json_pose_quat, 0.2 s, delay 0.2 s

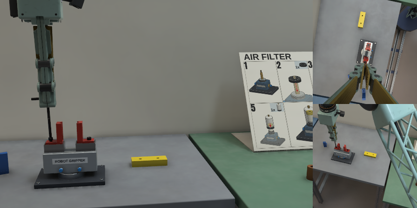R 708 -577 191, 0 0 -100, -4 100 0, 4. Camera 597 257 336, -15 -97 -20, -99 15 0
{"arm": {"position": [0.708, -0.577, 0.191], "rotation": [0.002, 0.022, -1.000, 0.000], "gripper": 0.004}}

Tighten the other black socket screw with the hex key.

{"arm": {"position": [0.709, -0.577, 0.191], "rotation": [0.001, -0.297, -0.955, 0.001], "gripper": 0.000}}
